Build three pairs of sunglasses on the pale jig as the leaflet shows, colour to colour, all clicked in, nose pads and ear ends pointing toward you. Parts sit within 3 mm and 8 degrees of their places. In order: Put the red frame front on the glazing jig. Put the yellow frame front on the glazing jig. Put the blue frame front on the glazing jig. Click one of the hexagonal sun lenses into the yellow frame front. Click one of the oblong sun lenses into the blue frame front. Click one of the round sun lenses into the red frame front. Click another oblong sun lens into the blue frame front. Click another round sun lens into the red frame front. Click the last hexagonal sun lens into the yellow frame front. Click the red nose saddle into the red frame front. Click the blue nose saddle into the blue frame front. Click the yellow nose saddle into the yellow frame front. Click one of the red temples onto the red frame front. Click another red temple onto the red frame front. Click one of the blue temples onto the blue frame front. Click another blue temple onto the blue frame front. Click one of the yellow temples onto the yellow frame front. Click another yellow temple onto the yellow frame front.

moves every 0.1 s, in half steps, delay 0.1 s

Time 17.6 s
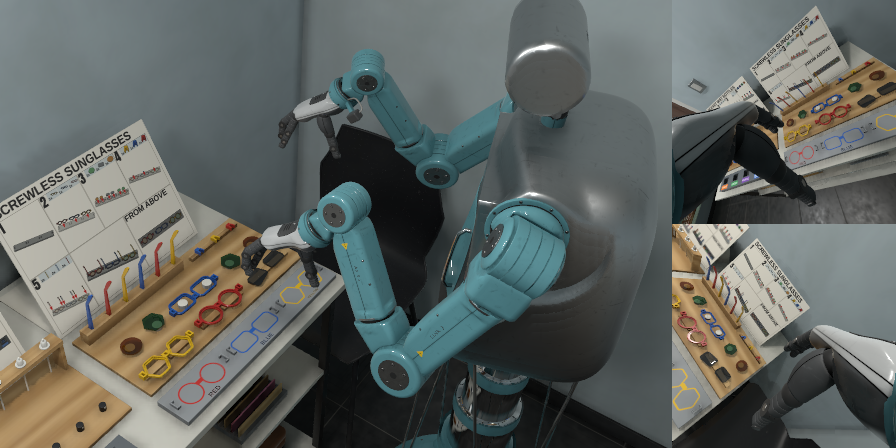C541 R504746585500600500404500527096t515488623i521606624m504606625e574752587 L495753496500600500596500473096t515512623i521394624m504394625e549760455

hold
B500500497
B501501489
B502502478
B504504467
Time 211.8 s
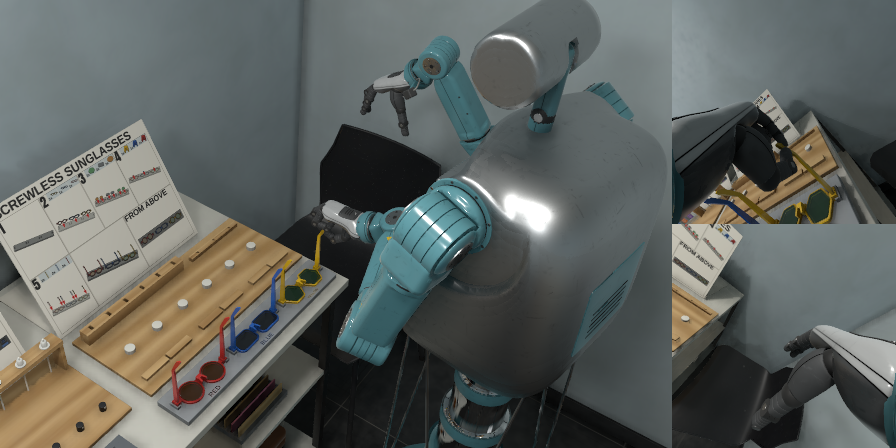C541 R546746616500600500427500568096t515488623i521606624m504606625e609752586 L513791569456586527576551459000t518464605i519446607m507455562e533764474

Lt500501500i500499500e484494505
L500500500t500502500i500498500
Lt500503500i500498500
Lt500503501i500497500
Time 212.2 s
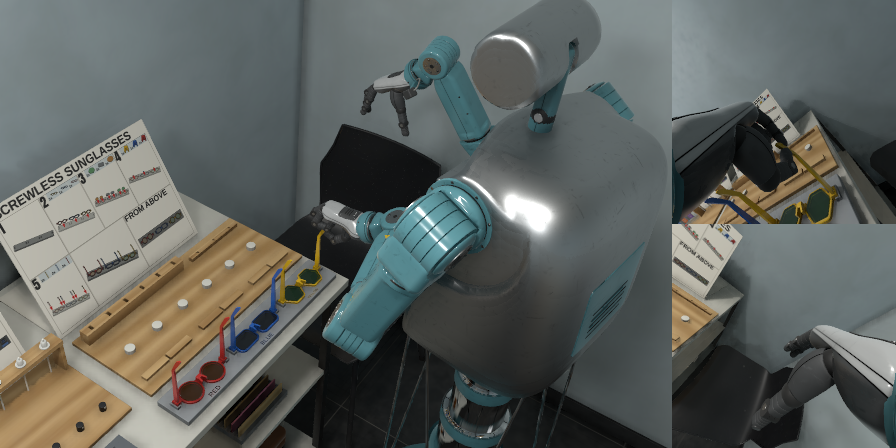C541 R546746616500600500427500568096t515488623i521606624m504606625e609752586 L513791568457586526576551459000t517465606i519445608m507455562e528762476

Lt500508502i499490500m500501504
Lt499510501i498488500m500501506
Lt500507501m500500506
Lt500503499m500500506
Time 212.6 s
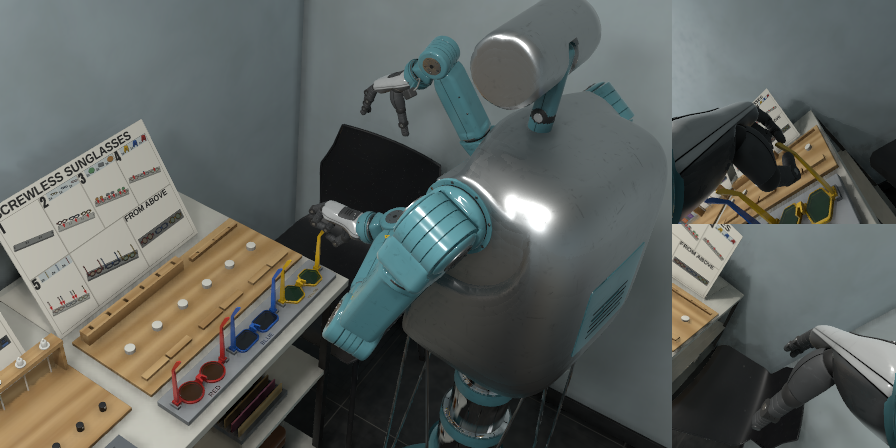C541 R546746616500600500427500568096t515488623i521606624m504606625e609752586 L513791568457586526576551459012t517473607i518435608m507456566e529762476

Lm499500506
hold
L502494498
L508484496m500500501
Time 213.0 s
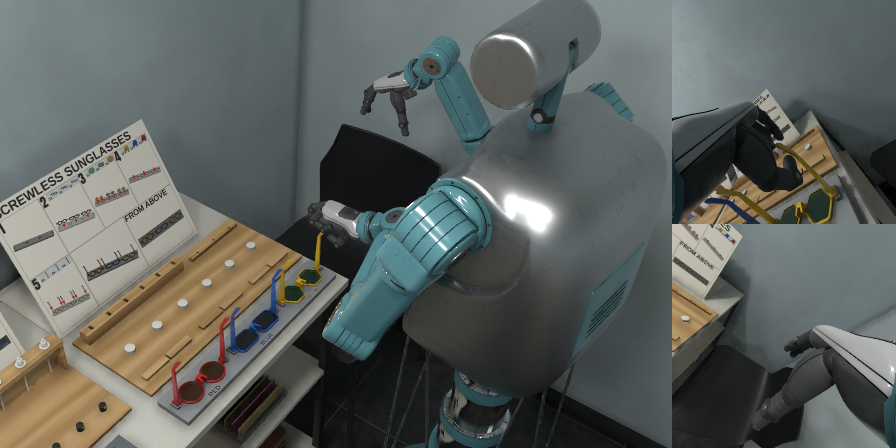C541 R546746616500600500427500568096t515488623i521606624m504606625e609752586 L513791569457586526576551459017t517476606i517431608m506456573e529762476

L517466489
L531446480
L540434473
L544432471
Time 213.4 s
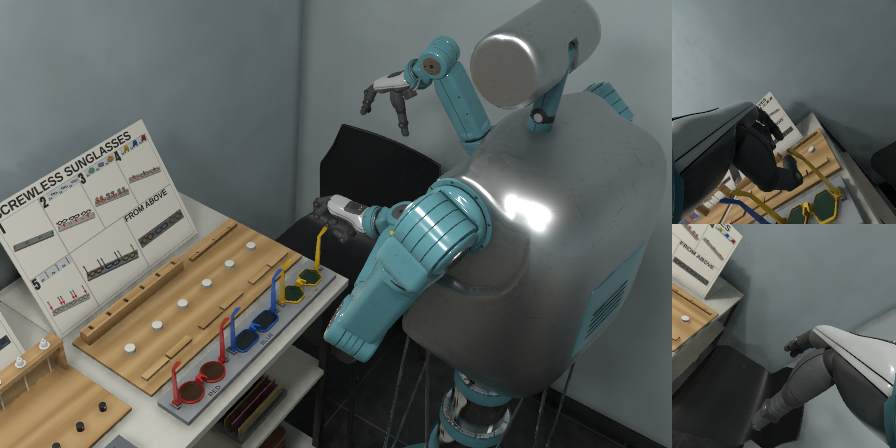C541 R546746616500600500427500568096t515488623i521606624m504606625e609752586 L516784566457586527576551459017t517476606i517431608m506457574e529763475

L539442476e510502505
L529460482e499498510
L515478489e493494510
L506492496e494496506
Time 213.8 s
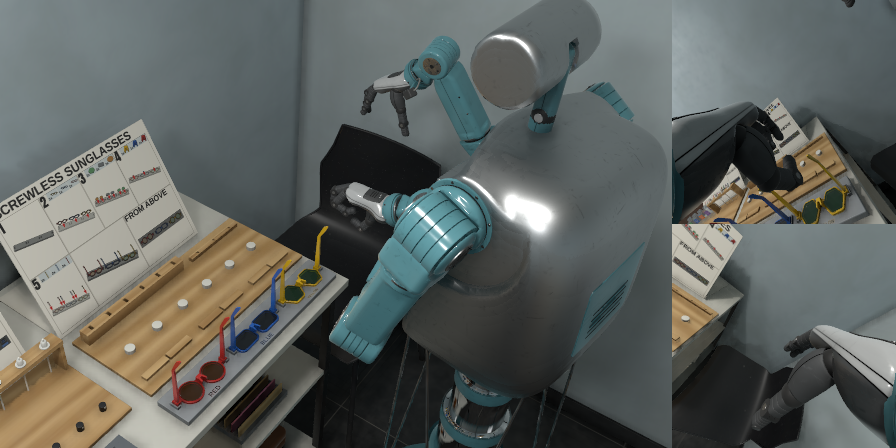C541 R546746616500600500427500568096t515488623i521606624m504606625e609752586 L524772561457586527576551459017t517476606i517431608m506457574e531763475

hold
L500500500
hold
hold
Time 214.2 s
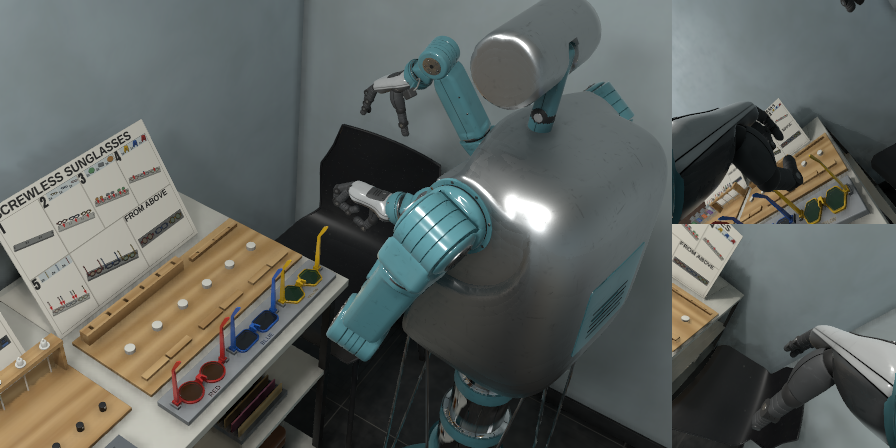C541 R546746616500600500427500568096t515488623i521606624m504606625e609752586 L525771560457586526576551459017t517476606i517431608m506457574e530763476

hold
hold
hold
hold
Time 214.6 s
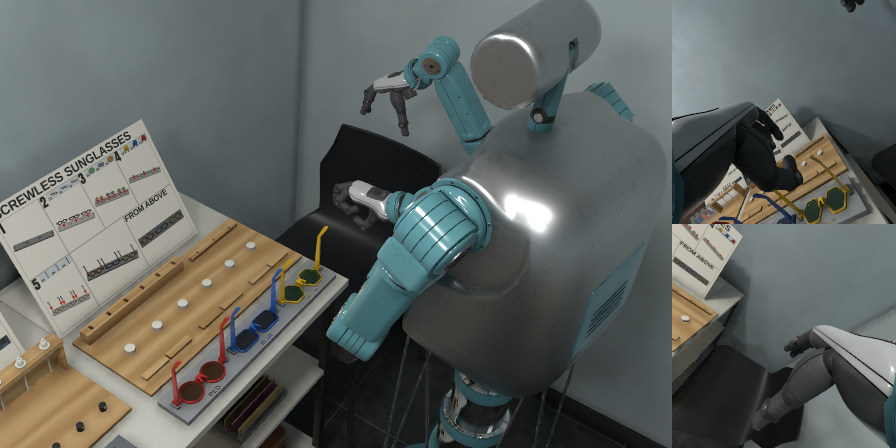C541 R546746616500600500427500568096t515488623i521606624m504606625e609752586 L525770560457586526576551459017t517476606i517431608m506457574e530763476

hold
hold
hold
hold
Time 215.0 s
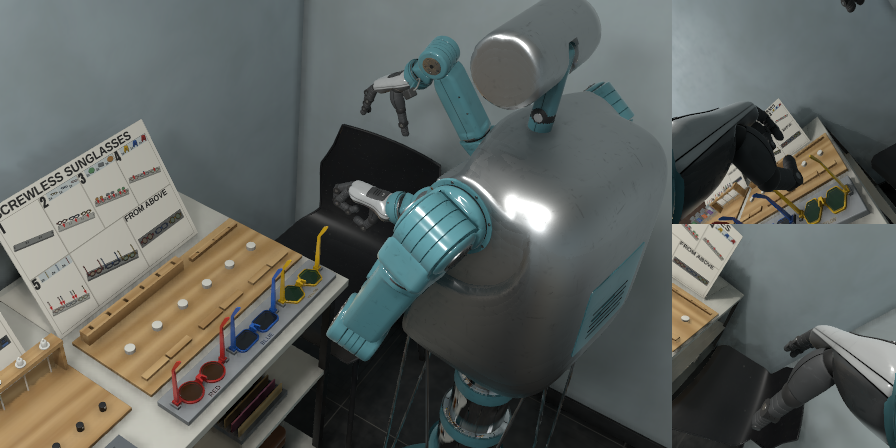C541 R546746616500600500427500568096t515488623i521606624m504606625e609752586 L525770560457586526576551459017t517476606i517431608m506457574e530763476

done
